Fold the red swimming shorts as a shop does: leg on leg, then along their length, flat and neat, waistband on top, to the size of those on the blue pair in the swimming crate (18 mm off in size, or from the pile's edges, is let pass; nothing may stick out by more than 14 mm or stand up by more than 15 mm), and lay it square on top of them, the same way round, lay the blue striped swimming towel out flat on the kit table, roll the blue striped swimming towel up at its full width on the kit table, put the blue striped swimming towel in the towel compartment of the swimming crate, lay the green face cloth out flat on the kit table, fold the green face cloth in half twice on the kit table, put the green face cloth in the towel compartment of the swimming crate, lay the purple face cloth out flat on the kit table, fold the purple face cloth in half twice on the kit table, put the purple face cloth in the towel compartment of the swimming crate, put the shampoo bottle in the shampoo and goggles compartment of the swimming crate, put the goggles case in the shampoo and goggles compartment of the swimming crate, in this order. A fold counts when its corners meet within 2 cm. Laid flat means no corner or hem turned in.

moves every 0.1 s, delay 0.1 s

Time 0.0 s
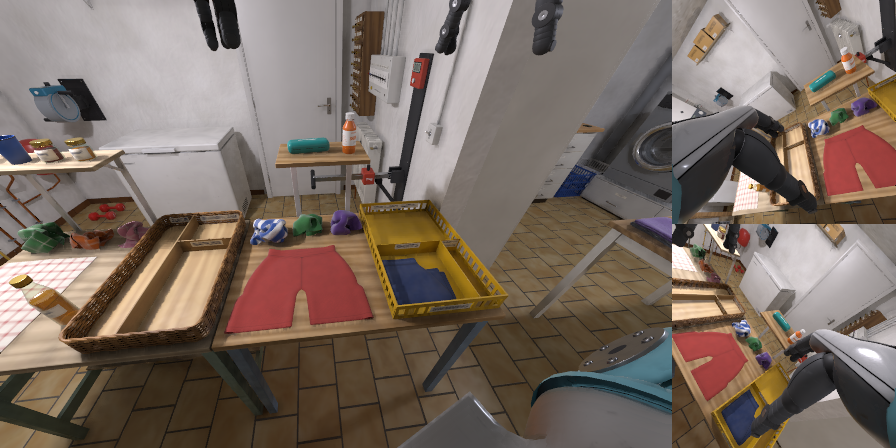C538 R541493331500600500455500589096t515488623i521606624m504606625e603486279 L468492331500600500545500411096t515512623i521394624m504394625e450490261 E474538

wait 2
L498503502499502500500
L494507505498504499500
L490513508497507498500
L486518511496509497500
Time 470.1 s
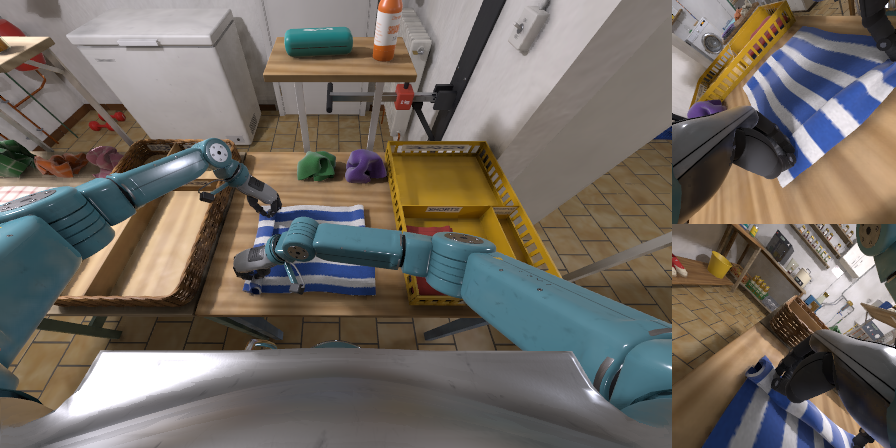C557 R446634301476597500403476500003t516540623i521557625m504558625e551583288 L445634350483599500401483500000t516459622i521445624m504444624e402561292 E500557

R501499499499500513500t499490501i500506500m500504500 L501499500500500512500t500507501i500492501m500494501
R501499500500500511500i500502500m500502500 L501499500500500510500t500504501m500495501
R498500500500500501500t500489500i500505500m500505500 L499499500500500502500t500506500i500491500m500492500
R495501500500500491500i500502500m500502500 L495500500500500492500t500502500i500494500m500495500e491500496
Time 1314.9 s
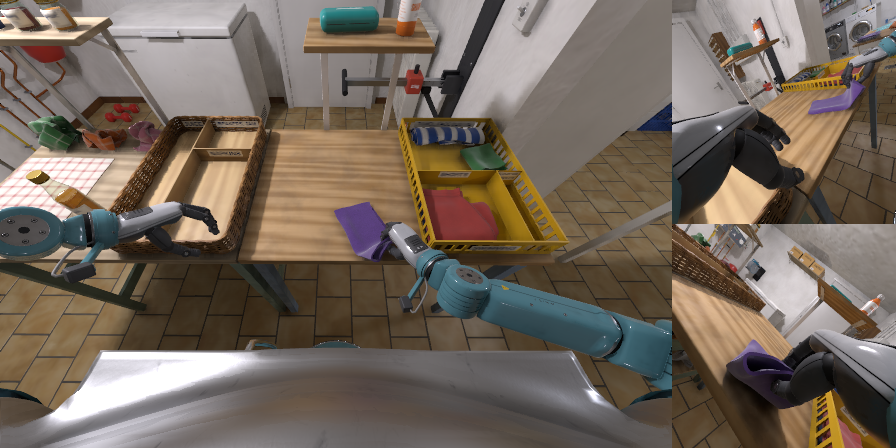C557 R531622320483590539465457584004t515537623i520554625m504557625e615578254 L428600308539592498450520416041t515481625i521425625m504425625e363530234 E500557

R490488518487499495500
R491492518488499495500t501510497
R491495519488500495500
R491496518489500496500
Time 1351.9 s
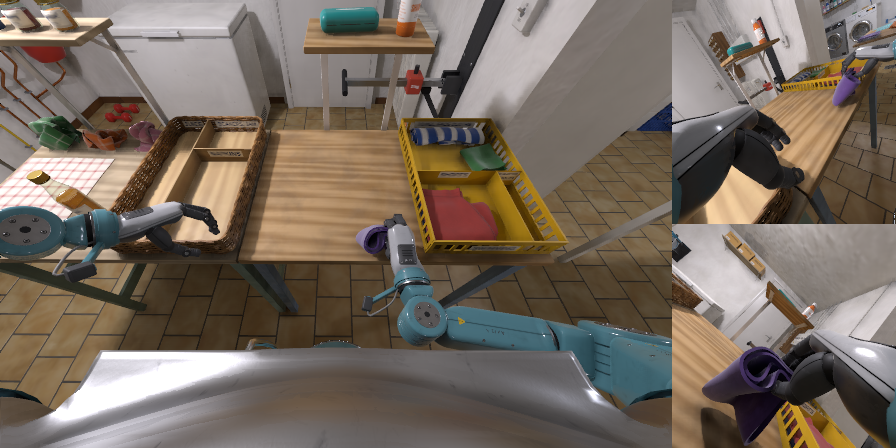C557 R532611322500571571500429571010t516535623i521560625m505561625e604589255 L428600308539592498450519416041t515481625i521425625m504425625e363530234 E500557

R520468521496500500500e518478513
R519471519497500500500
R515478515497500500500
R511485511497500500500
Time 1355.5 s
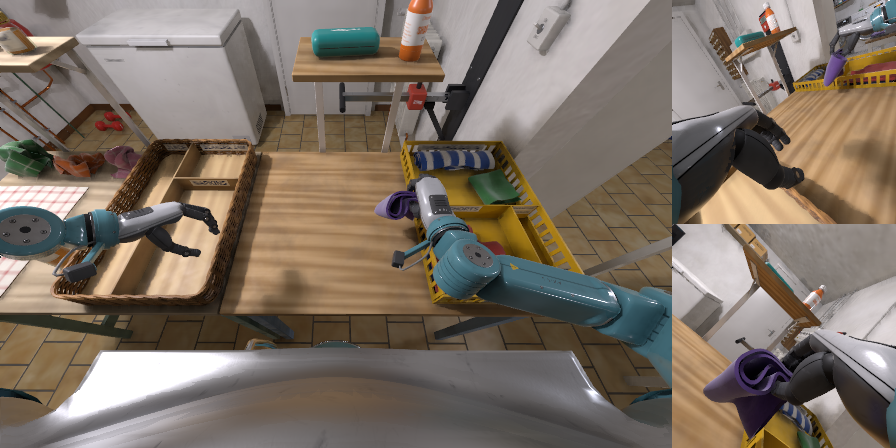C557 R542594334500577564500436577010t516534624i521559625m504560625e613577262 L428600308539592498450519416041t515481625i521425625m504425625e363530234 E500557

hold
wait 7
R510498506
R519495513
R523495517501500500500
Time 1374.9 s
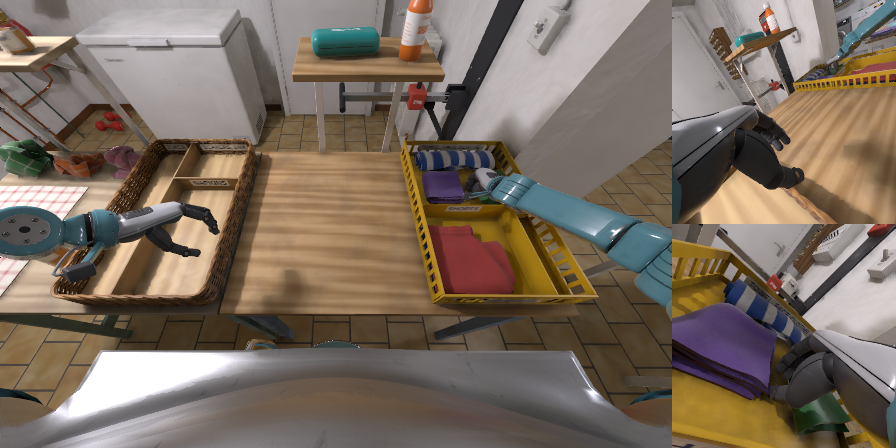C557 R607635372506597522525477594022t515529625i521565625m504565626e615563275 L428600308539592498450519416041t515481625i521425625m504425625e363530234 E500557

R495501499500504500500
R496501498500504500500
R496501498500504500500t500499500
R496501498500504500500
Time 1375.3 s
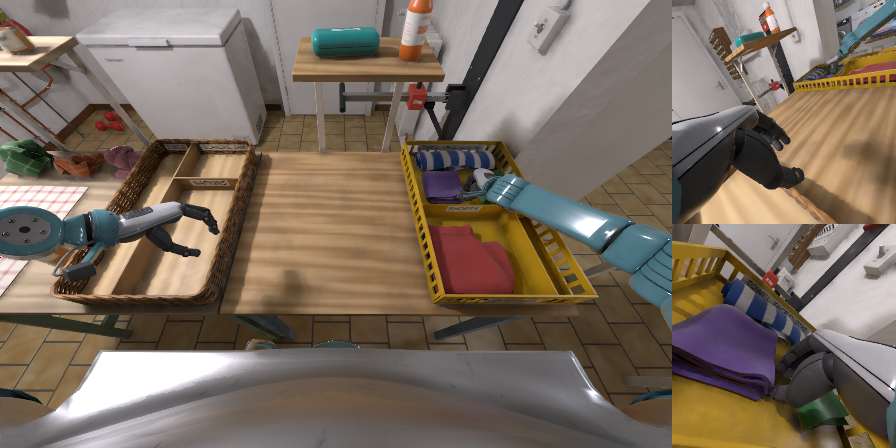C557 R605635372507597521530478593021t515529624i521565625m504565626e614564275 L428600308539592498450519416041t515481625i521425625m504425625e363530234 E500557

R496501498500504500500
R497500499500504500500t501498500e499499502
R497500499500504500500
R498500499500504500500
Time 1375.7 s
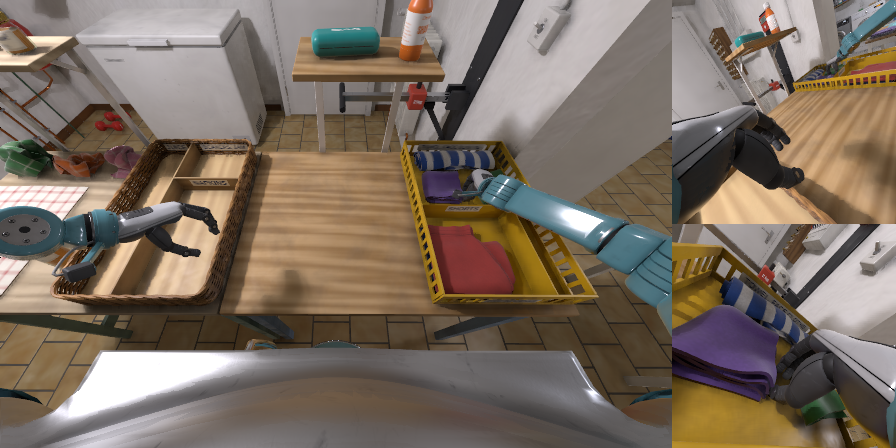C557 R604635371508597521536478591021t515529624i521565625m504565626e614564275 L428600308539592498450519416041t515481625i521425625m504425625e363530234 E500557

R499501499500504500500
hold
hold
hold
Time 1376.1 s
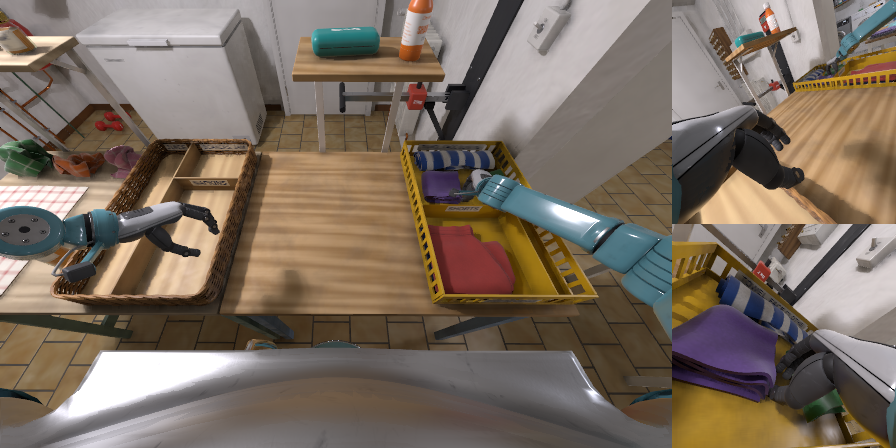C557 R603635371509597521539478589022t515529624i521565625m504565626e613565276 L428600308539592498450519416041t515481625i521425625m504425625e363530234 E500557

R503500501500497500500
R506500501500495500500
R508500501500494500500
R507500501500494500500
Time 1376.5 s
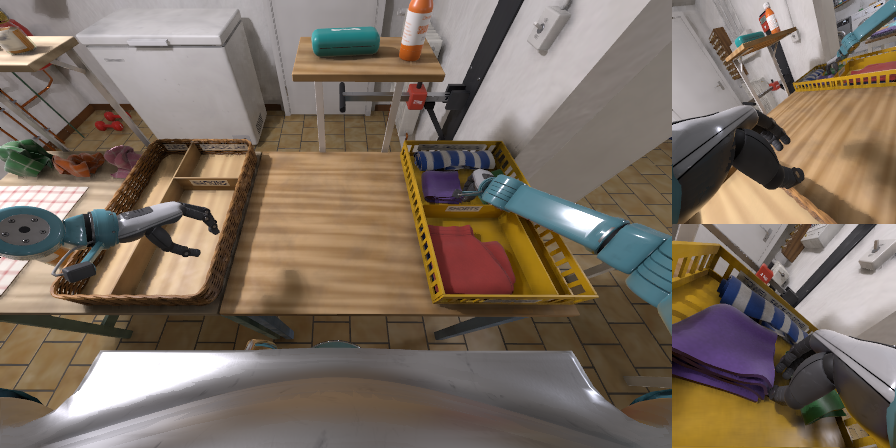C557 R605635371508597521535478591022t516528624i521565625m504565626e614564275 L428600308539592498450519416041t515481625i521425625m504425625e363530234 E500557

R506499501500494500500t499499501
R505498501501493500500t499498501i500501500m500501500
R505494501501493500500
R504488500501494500500t500498500i500503500m500502500
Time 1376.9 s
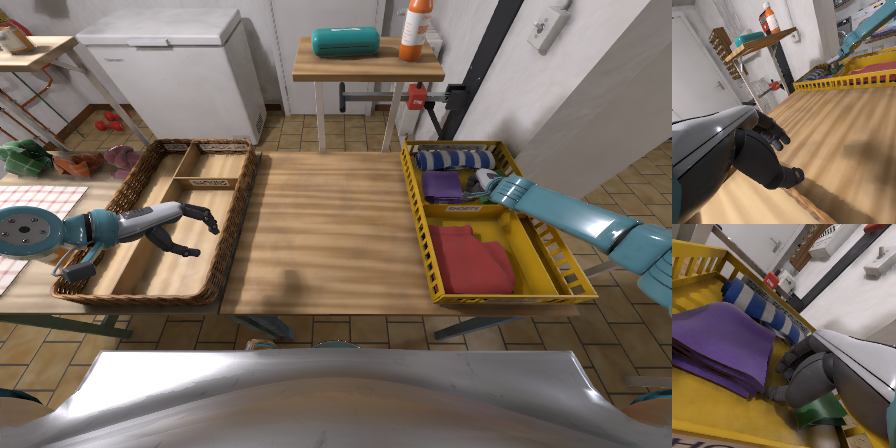C557 R607634371506597522526477594024t515527625i521565625m504566626e615563274 L428600308539592498450519416041t515481625i521425625m504425625e363530234 E500557

R502480500502494500500t500499499i500502500
R503475500502494499500
R503473500501493500500t500499500i500502500m500502500
R504475500501493500500t500498500i500502500m500503500
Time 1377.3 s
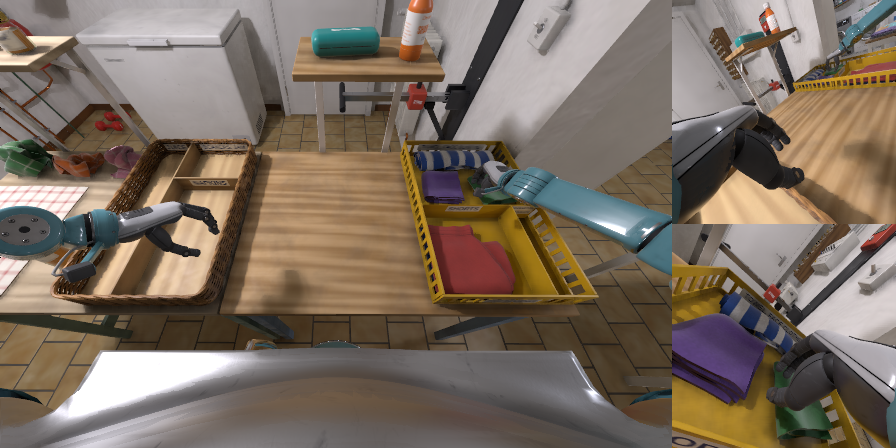C557 R608625372505597525517475595027t515526624i521568625m504567626e619558272 L428600308539592498450519416041t515481625i521425625m504425625e363530234 E500557

R507478497502492500500t500494500i500507500m500507500
R509480494503490500500t500498500i500502500m500502500
R511482490503488500500t500494500i500506500m500506500
R512483487503488500500t500498500i500501500m500502500
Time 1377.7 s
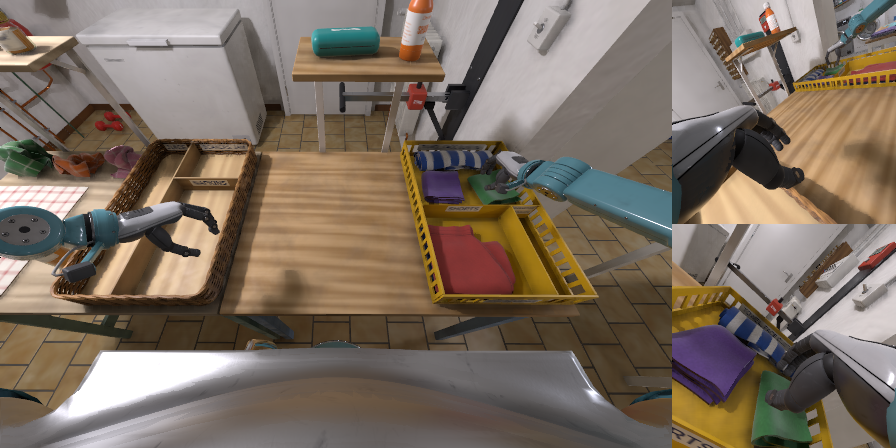C557 R611616370501596528505472596036t515522624i521572625m504572626e624551268 L428600308539592498450519416041t515481625i521425625m504425625e363530234 E500557

R512485485502488501500t500493500i500507500m500507500
R511487486502488501500t500499500i500501500m500501500e508470494
R504493492503491501500t500494500i500506500m500505500e502470504 Le500501500
R501498497502495501500t500490500i500509500m500509500e498472512 Le500502500
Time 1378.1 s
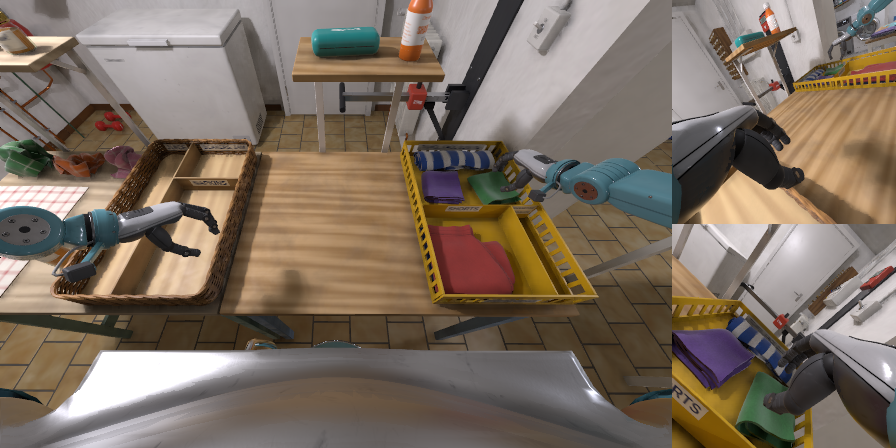C557 R616610365496595532488468594045t515517624i521577625m504577626e628541263 L428600308539592498450519416041t515481625i521425625m504425625e363530234 E500557

R503499496500496500500t500486500i500513500m500513500
R509496496500497499500
R507497496501497499500e500492500
R503500496500496500500e501500498
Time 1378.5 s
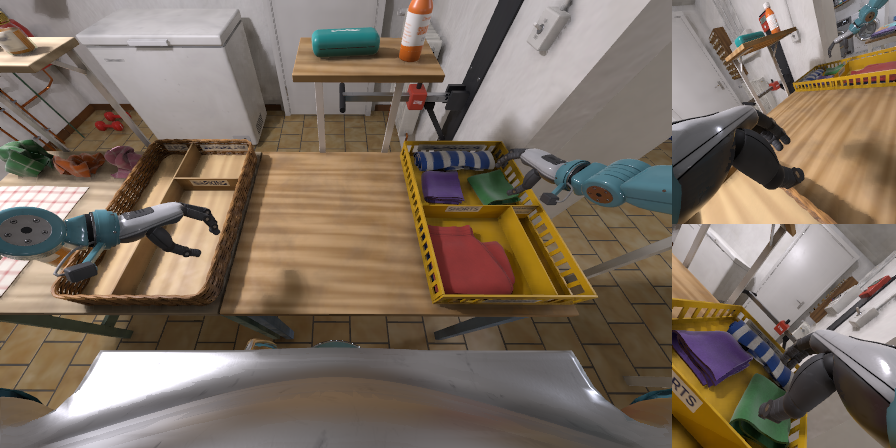C557 R618609364494594534483466592071t515504625i521590626m504590626e627530268 L428601308540592498450519416041t515481625i521425625m504425625e363531234 E500557

R501501497e500498499
hold
hold
hold
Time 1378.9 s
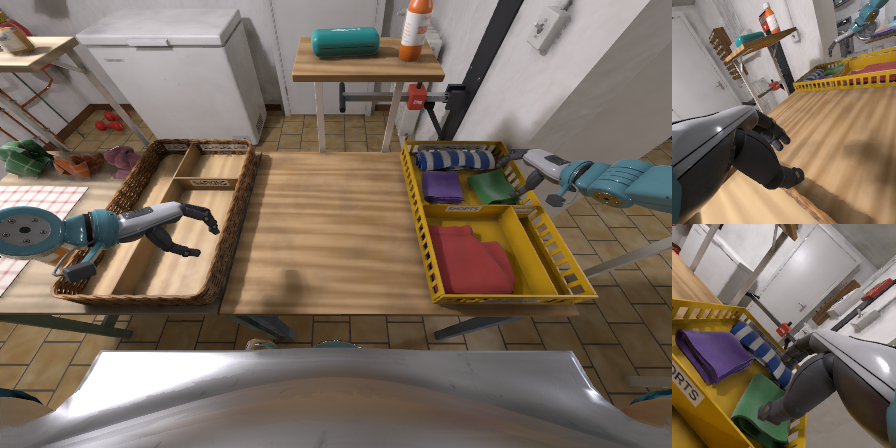C557 R618609363492594533480466592073t515503624i521590626m504590626e627530268 L428600308539592498450519416041t515481625i521425625m504425625e363531234 E500557

hold
E495491
E482468
E465438
E453415
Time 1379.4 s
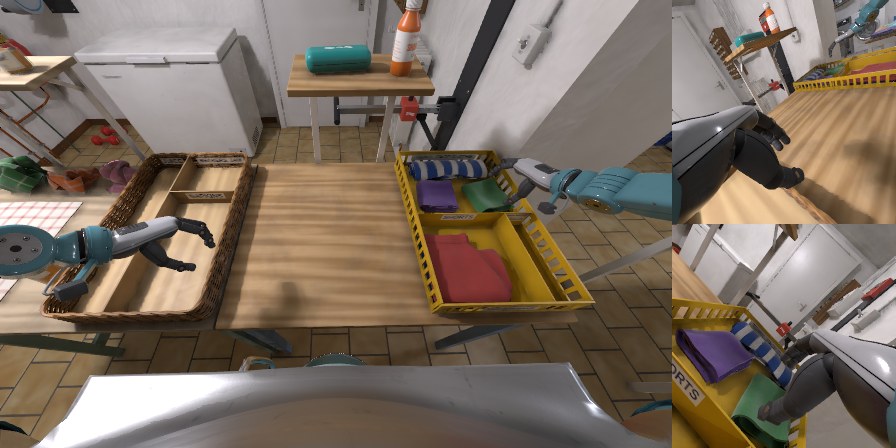C553 R612610366491594533477466591073t515503624i521590626m504590626e626531272 L425602304540592499453519414041t515481625i521425625m504425625e363532227 E498553

E451412
E462432
hold
hold
